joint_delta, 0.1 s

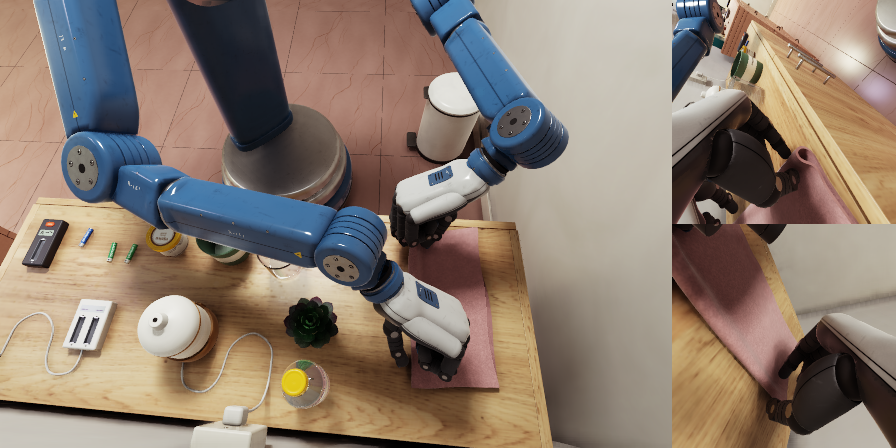R joints 48 31 -46 79 32 -55 -21, 953 -269 32, 38 -38 -84, 70 71 0, 19, tips 21 38 176, 22 95 178, 9 62 105, -14 57 94, -30 56 85. L joints 53 4 -43 61 76 -87 -104, 793 -113 33, 27 -27 -92, 71 70 0, 6, tips 22 -46 175, 23 -86 177, 9 -62 101, -14 -57 91, -30 -56 82. Torso joints 376. Camera 916 -390 671, -36 25 -90, 65 76 -4

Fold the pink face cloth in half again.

R505506510521501474519504t500496500i499504500m500500500r500500500l500500500 L507501505519502490531512t500510502i499490502m500500503r500500503l500500501
